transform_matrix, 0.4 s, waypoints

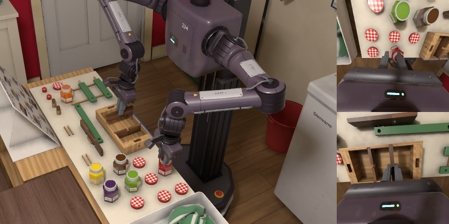R 390 -19 99, 21 0 -98, 1 -100 0, 9. L 394 331 138, 0 -18 -98, 1 -98 18, 22. Base. Camera 1030 1237 1280, -44 -63 -64, -85 53 7
right matrix: 0.978 0.006 0.210 0.390 0.005 -1.000 0.002 -0.019 0.210 -0.001 -0.978 0.099; gripper: 0.009
left matrix: 1.000 0.006 0.004 0.394 0.007 -0.984 -0.177 0.331 0.002 0.177 -0.984 0.138; gripper: 0.022
base: 0.000 0.000 0.000

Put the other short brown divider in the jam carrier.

right matrix: 0.980 0.006 0.200 0.390 0.006 -1.000 0.001 -0.019 0.200 0.000 -0.980 0.092; gripper: 0.000
